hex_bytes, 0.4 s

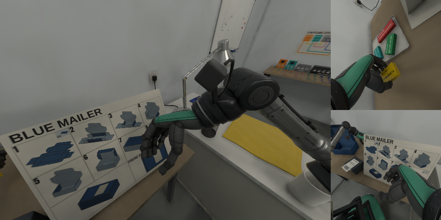R -18 230 135, -34 80 -49, -71 12 69, 40, tips 15 19 124, 21 75 125, 4 74 125, -12 75 122, -28 77 109. L -566 374 168, -33 94 6, -46 -10 -88, 41, tips 15 -22 124, 21 -77 125, 4 -77 125, -12 -73 121, -27 -72 109. Base. Camera 1204, 1 58 82, 100 -2 0

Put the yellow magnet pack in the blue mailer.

80080080080080080094B800800800800800800800800800800800800800800800A4BBC868A89877779BBB18038208107F97F180C800800800800800800800800800800800800
